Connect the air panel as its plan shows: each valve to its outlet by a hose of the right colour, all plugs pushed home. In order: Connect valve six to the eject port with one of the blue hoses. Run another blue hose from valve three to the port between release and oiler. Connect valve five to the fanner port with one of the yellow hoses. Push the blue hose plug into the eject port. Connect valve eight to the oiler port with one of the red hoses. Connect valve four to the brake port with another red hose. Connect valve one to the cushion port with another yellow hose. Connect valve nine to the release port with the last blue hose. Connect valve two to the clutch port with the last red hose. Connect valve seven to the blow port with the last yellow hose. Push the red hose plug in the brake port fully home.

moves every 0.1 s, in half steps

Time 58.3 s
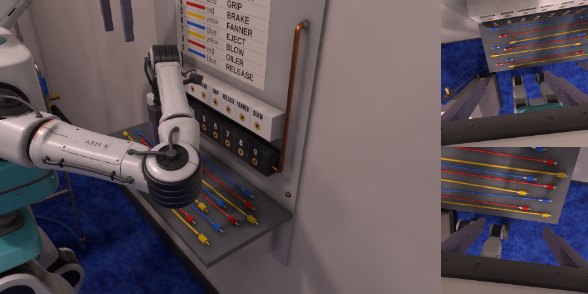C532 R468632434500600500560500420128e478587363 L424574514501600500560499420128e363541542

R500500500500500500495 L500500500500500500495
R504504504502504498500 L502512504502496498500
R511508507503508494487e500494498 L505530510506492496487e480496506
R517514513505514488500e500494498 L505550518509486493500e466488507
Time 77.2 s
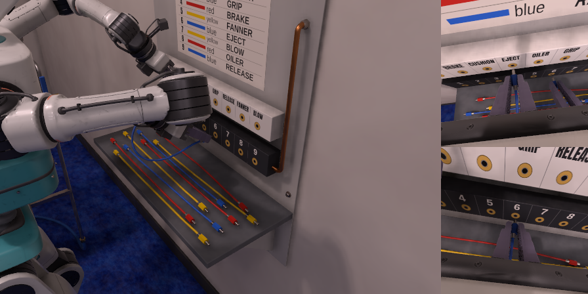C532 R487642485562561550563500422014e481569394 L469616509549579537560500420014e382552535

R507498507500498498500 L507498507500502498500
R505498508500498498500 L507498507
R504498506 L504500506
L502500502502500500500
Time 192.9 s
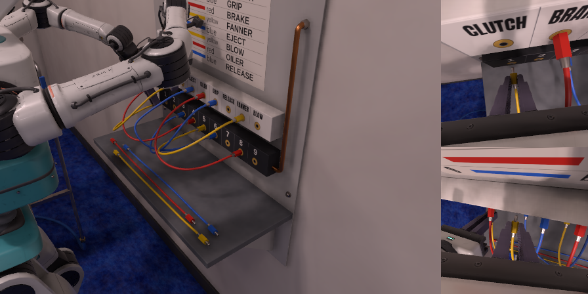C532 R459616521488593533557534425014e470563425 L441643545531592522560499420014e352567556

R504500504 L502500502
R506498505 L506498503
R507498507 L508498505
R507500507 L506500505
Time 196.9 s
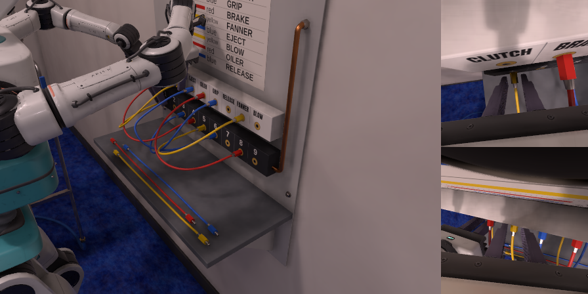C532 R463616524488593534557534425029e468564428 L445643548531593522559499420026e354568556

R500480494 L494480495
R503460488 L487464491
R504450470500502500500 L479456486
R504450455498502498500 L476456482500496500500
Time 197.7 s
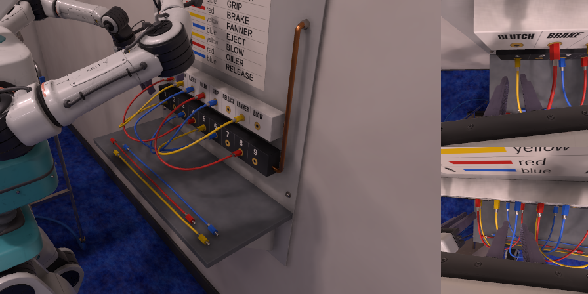C532 R466601502502596527553522418026e472553413 L435630543524594524572499431024e350561555

R523496412487516485500 L471492490493468507500
R527500413487518489500 L473496492495470506500
R531504413489520491500 L475500492494472504500
R535506411489520491500 L477502492494472502505
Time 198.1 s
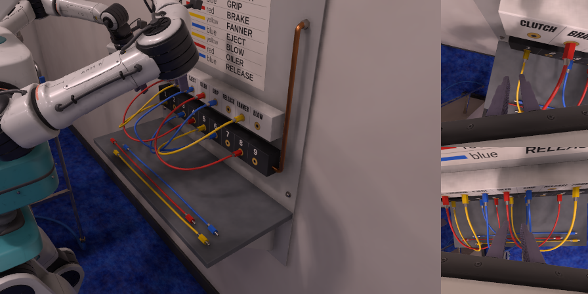C532 R472601482514597518542511410026e474548400 L429629541515596524586499449018e351559555

R537506411489522493500 L477502492496472502500
R537506415491524493500 L479502492496474502500
R536508421493524493500e503496444 L481504492496474502500
R532510425491524493500 L483504491496472502497
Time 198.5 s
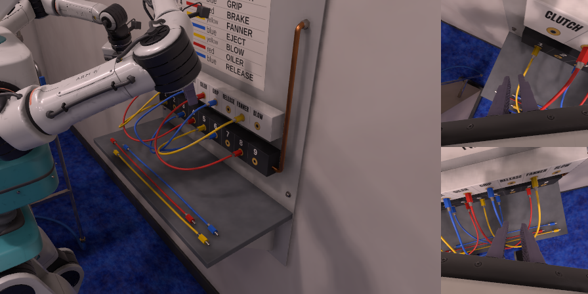C532 R479602464522597509525503403026e476548386 L425629539508597523595499468015e351559555

R528510431494524495500 L483506491496472502507
R525512438496524496500 L483506493496472502500
R523514442496526496500 L483506491496474500500
R521518444496526494500 L483506489496474500496
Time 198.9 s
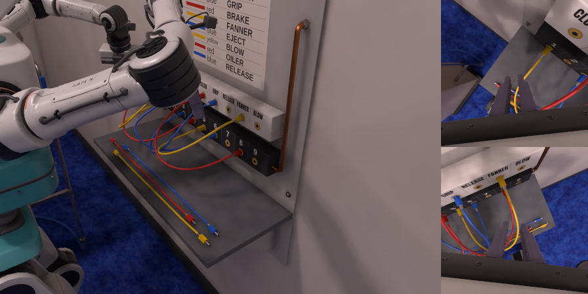C532 R485605450526597501506500400026e476550376 L421631537503598522599500489015e352559555

R522522446498526494500 L483506489494474500500e498494498
R520524448500528496500 L485506489496474500495e498494498
R518528450500528496500 L485504489496472500500
R518530452498528494500e498508472 L485506487496474500500
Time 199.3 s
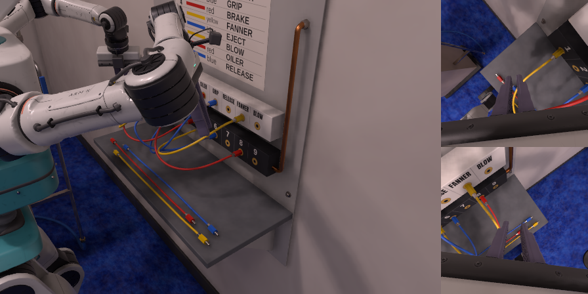C532 R489611438529595495485499401026e476553368 L418632535498598518599500510010e351559555

R516534457498530496500 L485508487496474498500
R515534461500530496500 L485510487496474498500
R513536463500530496500 L485512487496472500503
R511536465500530496500 L485512487496472500500
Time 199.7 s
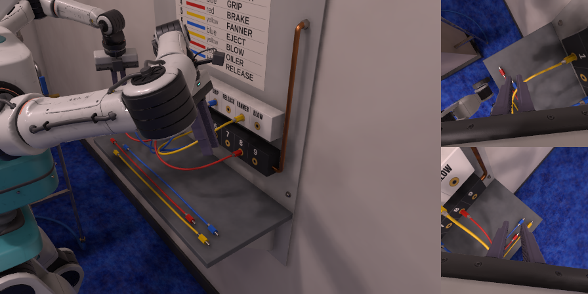C532 R492619429530595487462500407026e475556363 L414634532495599515595500531012e350560555

R508538471500528496500 L487514487496474498500
R506536475500528496500 L487518489498474498495
R502536478498530498500 L487522489498472498500
R500536478498532498500 L491528489496472498500
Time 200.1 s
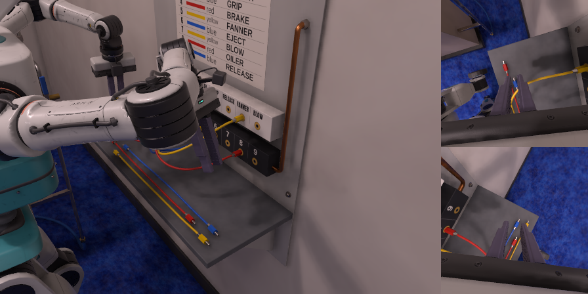C532 R493627424528594480442500419026e476560362 L411638529494599512586499550013e349561556

R500540480498534496500 L493544487496472498500
R501542482498534496500 L495562486498474498500
R499546486498530498500e505508514 L499572492498484498500
R499552490498522500500 L502570496e512526501
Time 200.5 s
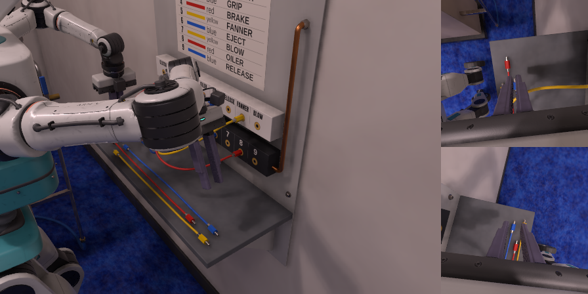C532 R493637420524593471424500435026e477562365 L411653527493599509577500563007e350567557

R500560496500512500500 L502554498
R500568500 L502538498
R500558502 L500520500
R500542502
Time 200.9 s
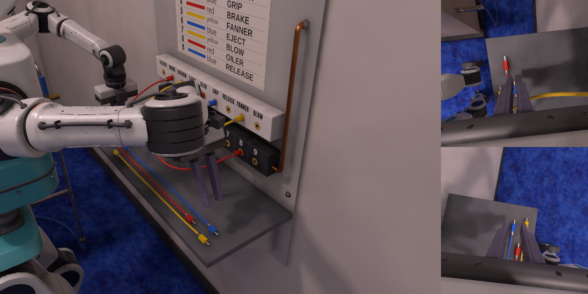C532 R493651420523593470422500438026e479567367 L411660527493599509577500563007e352571557

R500522500
R498508500
hold
hold
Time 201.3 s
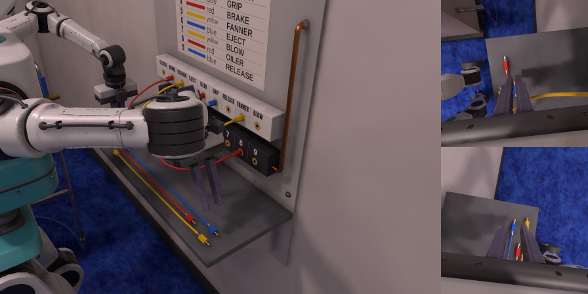C532 R492653420523593471422500438026e479568368 L411659527493599509578500563007e352571557

L500516500
L502532498
L502536498
L502536500
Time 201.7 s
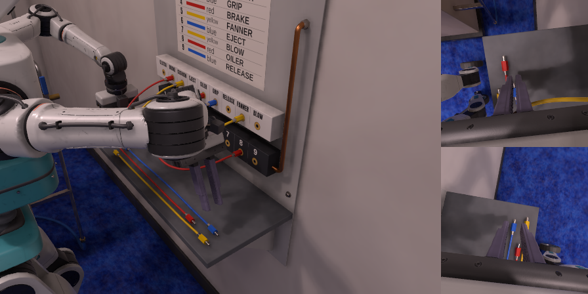C532 R492653420523593471422500438026e479568368 L411666526493599509578500563007e353573557

L500538500
L500536498
L502526498
R500502498 L500516500500500500514
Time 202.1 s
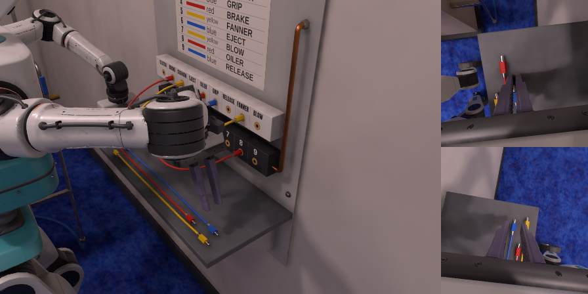C532 R492653420523593471422500438026e479568368 L411673526493599509578500563007e355577556

R500514500 L496508496
R500526500 L494502495
R500530500 L496500496
R498532500 L500500498
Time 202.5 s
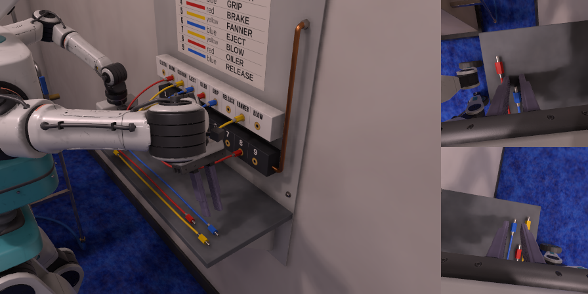C532 R492658420523593471422500438026e480570368 L410673525493599509578500563021e355578556

R498532502 L507500491
R498532502 L515500483
R500532500 L516500479
R500534498 L516500481
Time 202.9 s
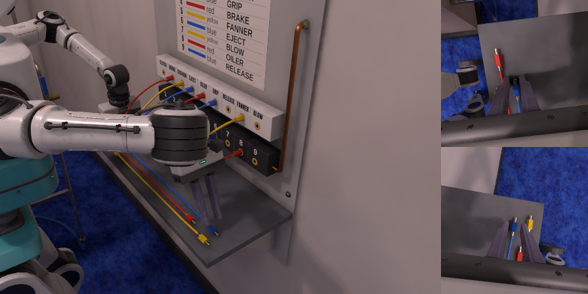C532 R492665420523593471422500438026e480573370 L413673522493599509578500563021e358578555

R498532500 L518500480
R498530500 L518500480
R498524500 L513500485e519494492
R500516500 L507500489
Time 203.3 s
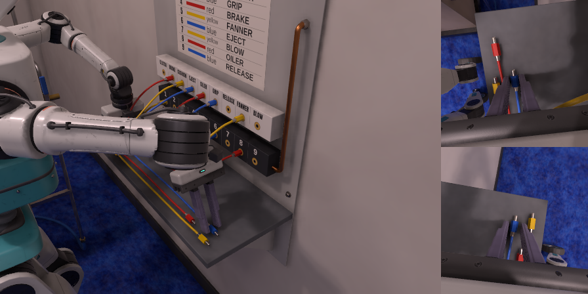C532 R492671420523593471422500438026e481576372 L417673518493599509578500563021e363578553

L504498496
hold
R498500500
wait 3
R500500500500500500474 L500500500500500500479
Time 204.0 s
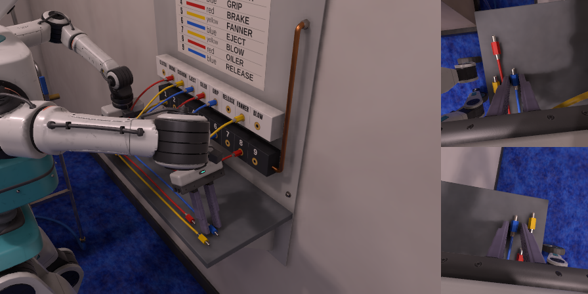C532 R492672420523593471422500438026e481577372 L417673518493599508578500563021e364578553

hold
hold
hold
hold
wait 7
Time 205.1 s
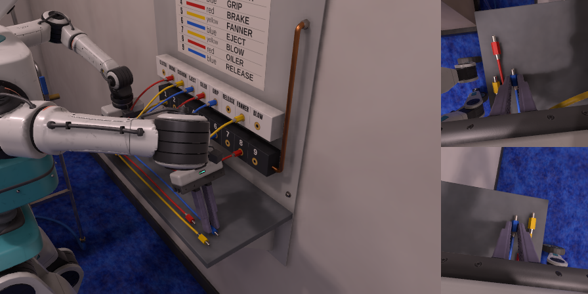C532 R492672420523593471422500438014e481576372 L417673518493599508578500563014e364578553

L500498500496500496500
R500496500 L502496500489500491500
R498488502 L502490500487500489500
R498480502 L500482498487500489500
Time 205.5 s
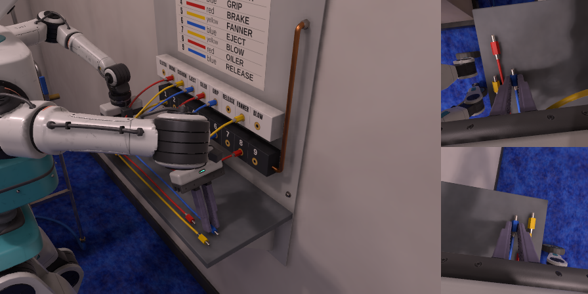C532 R492671420523593471422500438014e481576372 L417672518499600502578500563014e358578555

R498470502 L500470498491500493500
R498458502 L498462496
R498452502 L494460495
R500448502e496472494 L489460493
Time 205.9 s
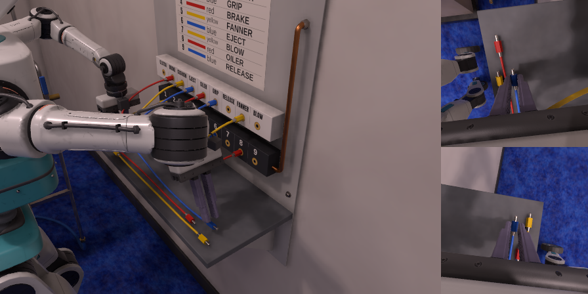C532 R491662421524593471422501437016e480573370 L416664517502600498578500563014e353575557

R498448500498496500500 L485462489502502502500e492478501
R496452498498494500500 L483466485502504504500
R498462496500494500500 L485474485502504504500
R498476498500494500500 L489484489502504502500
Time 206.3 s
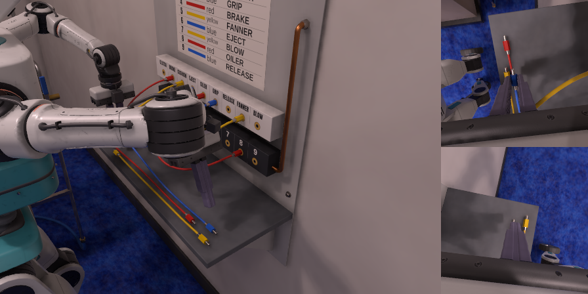C532 R491652420525593472425500434000e479568367 L413657514501600500579500561014e352571557

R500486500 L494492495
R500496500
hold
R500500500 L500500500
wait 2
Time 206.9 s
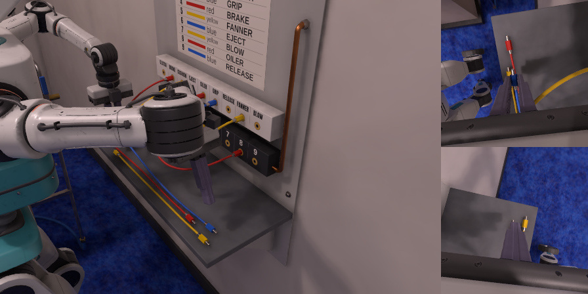C532 R491650420525593472425500434000e479567367 L412656513500600500580500561014e352571557

hold
hold
R500500500500500500525
hold
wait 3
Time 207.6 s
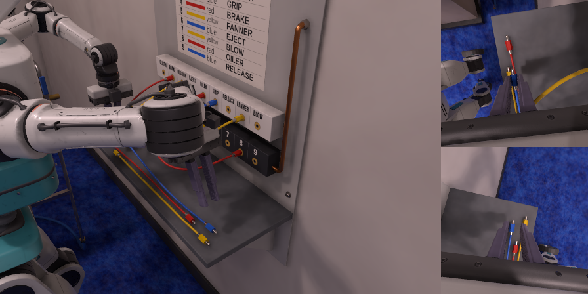C532 R491650420525593472425500434025e479567367 L412656513500600500580500561014e352571557

R500508502
R500520504502502500500
R500532504502502502500
R500542504500502502500
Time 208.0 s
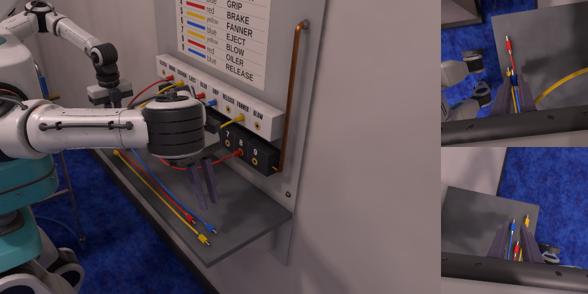C532 R491654421524593473425500434025e479569368 L412656513500600500580500561014e352571557

R498548504500502502500
R498548502
R500548500
R500548500
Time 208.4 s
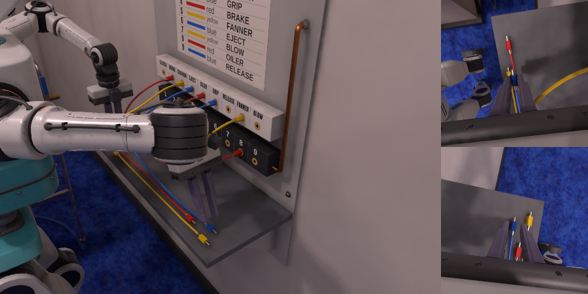C532 R490665422523593472424500435025e480573371 L412656513500600500580500561014e352571557

R500540500
R500528500
R498516500
hold
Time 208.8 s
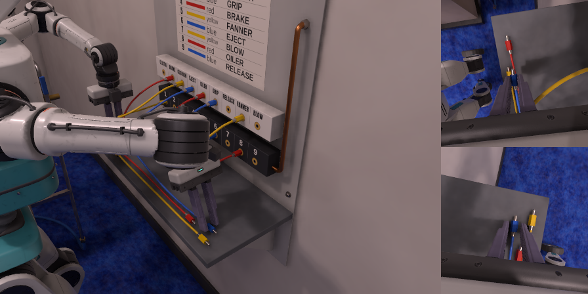C532 R490671422523593472424500435025e481576372 L412656513500600500580500561014e352571557

hold
R502500500
R504502500500500500475
hold
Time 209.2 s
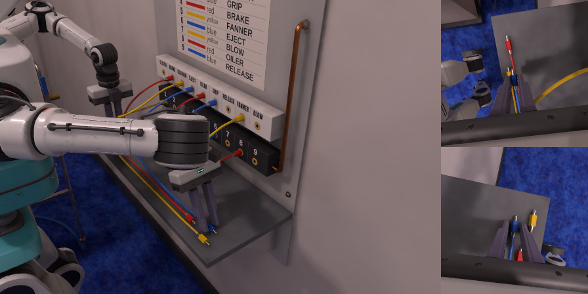C532 R491672422523593472424500435025e481577372 L412656513500600500580500561014e352571557

hold
hold
hold
hold
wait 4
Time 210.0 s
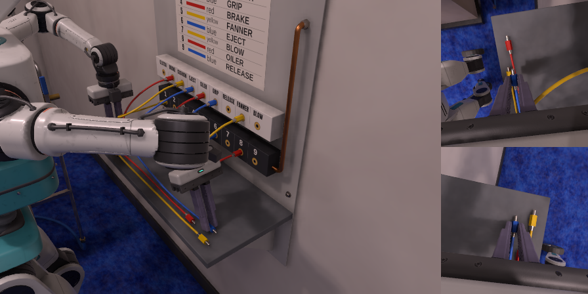C532 R491672422523593472424500435014e481577372 L412656513500600500580500561014e352571557

R500490500 L500498496500502500500
R498476500500500498500 L500496494500504500500
R498464502e498478498 L495494492502506500500
R498456502 L489494491504508502500
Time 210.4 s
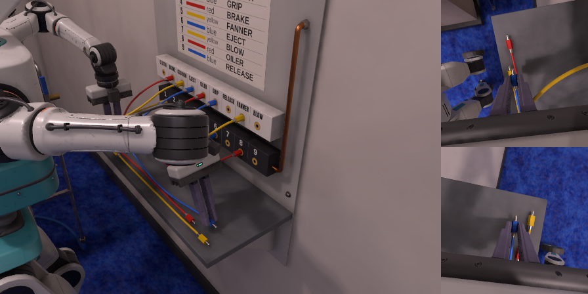C532 R491666422524593473424501435014e481574372 L411655512500600501582499558014e352571556

R498450502 L485494489504508504500
R498450500 L483492489506508503500
R496454498500496500500 L483494487506510503500
R494456498500492500500 L485494485504510506500
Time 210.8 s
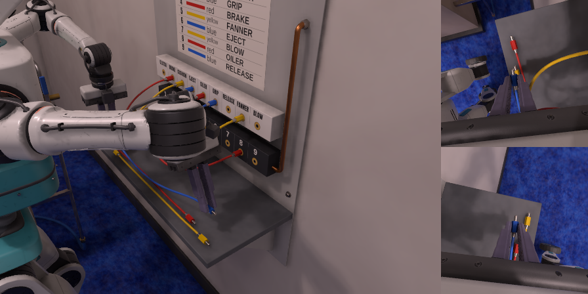C532 R490655422525593474426501433014e480570369 L407654510498600506586499552014e354569556

R494466497498490500500 L487496487504508506500
R496478496498492500500 L491496491
R498488498 L496498496502502500500
hold
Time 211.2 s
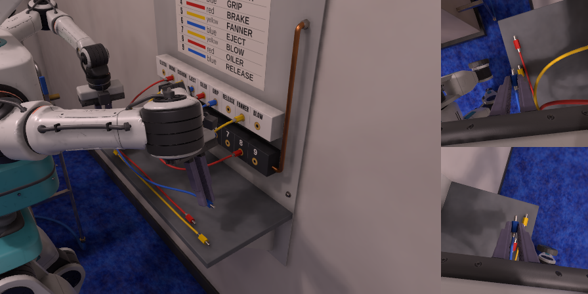C532 R489651421526593474429500430014e479568367 L406653508497600508587499549014e356568555

hold
hold
R498498498500494500500 L500496494500508500500
R496494496500488500500 L499492488500516500500
R496492494500482500500 L500486480500524500500
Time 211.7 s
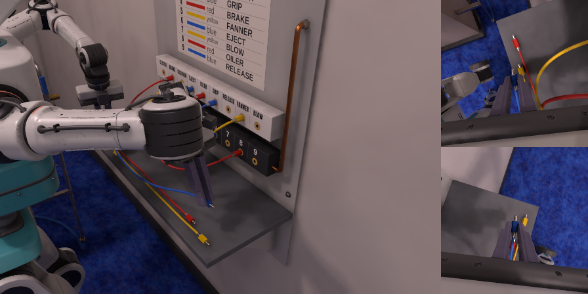C532 R488650421527593475432500427014e478567366 L406652507497600509590499544014e357568555

R498490494500478500500 L502480476500530502500e519480490
R498490494500476500500 L506476475502532502500
R498492494500476500500 L510472475500532500500
R500492494500476500500 L514466477500532500500
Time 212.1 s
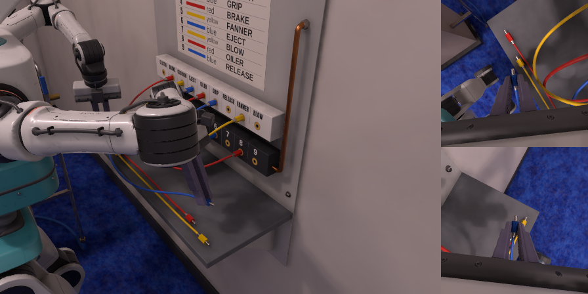C532 R488648420531593480446500416014e477567361 L407647501499600510598499521014e361564552

R500490496500474500500 L518460476500530500500
R500492498500474500500 L522454474500530500500
R502494498498474500500 L522450474500532502500
R502494498498474500500 L524446472500532502500
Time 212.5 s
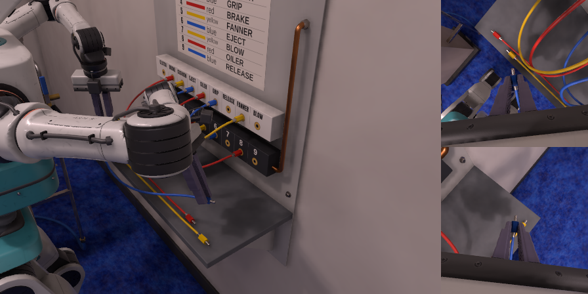C532 R488646419535593487465500406014e475568355 L411637496501599510600500496014e366559549

R502494498500474500500 L526444470500532500500
R502492502502474500500e488498471 L527446468500532498500
R504492506504474500500 L533444463498532496500
R507492507504472500500 L543444462498532496500
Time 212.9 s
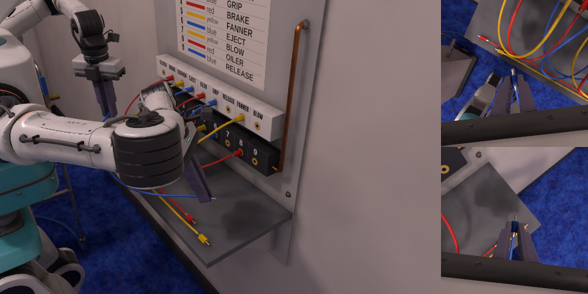C532 R489645419537593495484501401014e472568349 L417624488504599509596498472014e371553544

R509492509506472500500 L549444460498532494500
R511492511508472499500 L553450460497530492500e530476469
R511492513508472499500 L557456459497530492500
R511492517510470501500 L563464461495530490500
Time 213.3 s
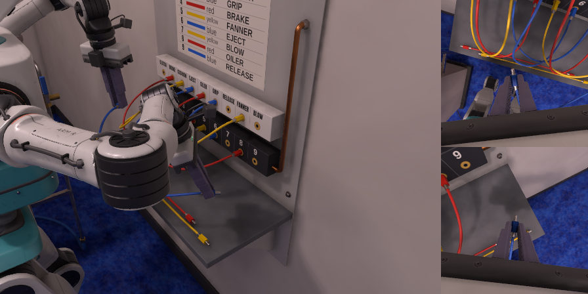C532 R491643422537593508507506400014e468570342 L428613479510599506586494449014e378549537

R514492521510470501500 L569474462491528489500
R516492525510470503500 L575480464491526487500
R518494529510470503500 L579484463489524485500
R521496530510470503500 L582490467487522485500
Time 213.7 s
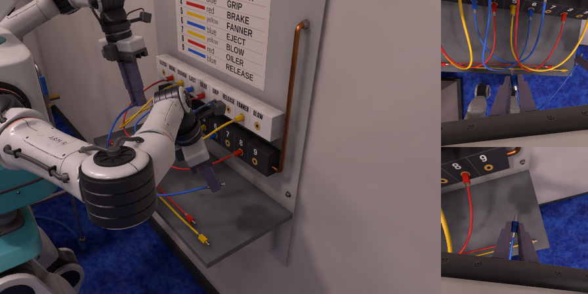C532 R495641427531592524529514406014e465573337 L445608470519598496573483434014e385551531

R521496532512472503500 L584494471487518485500
R521498534512474505500 L588500473484516481500
R523500536510476505500 L590506475482514481500
R527500540508478503500 L587508487483510483500
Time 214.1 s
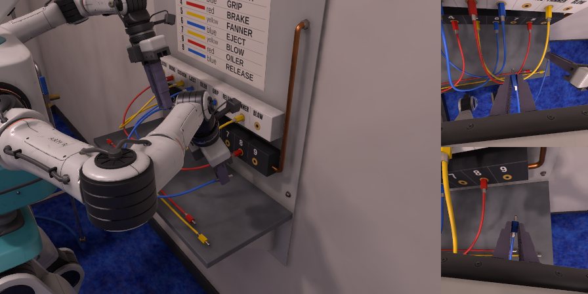C532 R500641434522590537547523415014e465573338 L464608464529594481561467428014e392558527

R527500540506482502500 L582512499483508483500
R527500540504486502500 L579518510485506485500
R529504538500488500500 L578524520485506487500
R535506537500492500500e524484544 L577528530489504491500
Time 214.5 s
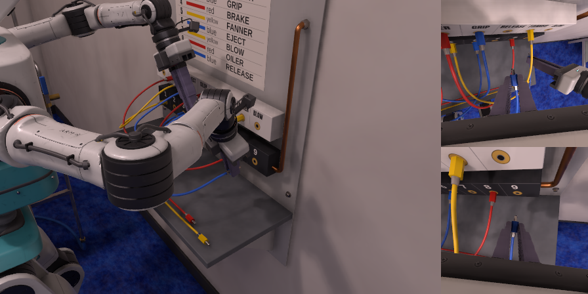C532 R506641443516590542557526422014e471571346 L482612465536588468552452429014e396567525

R537506535 L571526538496500494500
R530504528 L555518534
R522502518500500498500 L536510523
R513498509 L517504513
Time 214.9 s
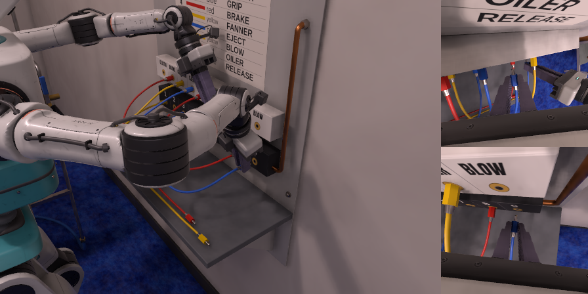C532 R513643449515590542558526423014e474569353 L495616472538586465551450430014e400571519

hold
hold
hold
hold
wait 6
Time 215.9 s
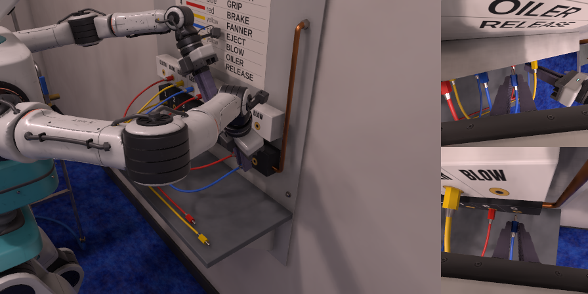C532 R514642450515589542558526423014e475569354 L495616472538586466551450430014e400571519

R502500502 L504500504
R506500503 L506500505
R506500503 L508500505
R506500503 L508500505
